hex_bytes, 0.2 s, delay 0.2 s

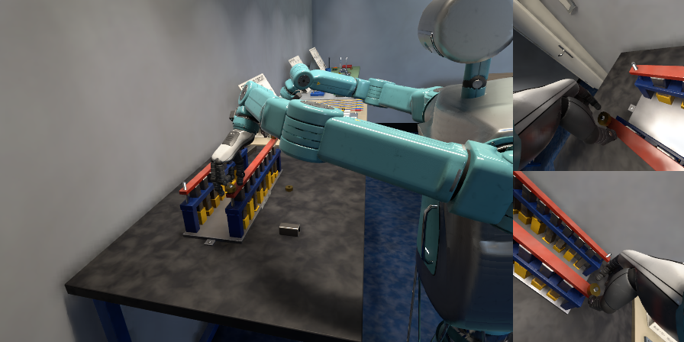R 32 346 1136, 0 100 0, -95 0 30, 19, tips 10 26 123, 15 76 125, 6 44 74. L -94 345 728, 0 100 0, 66 0 75, 33, tips 17 -12 125, 15 -77 125, 6 -44 74. Base. Camera 502, -3 39 92, 100 8 0

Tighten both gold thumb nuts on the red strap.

800800800800800800BA38BB79A83A800800800800800800800800800800800800B4080D8027FE800800800800800800802802803
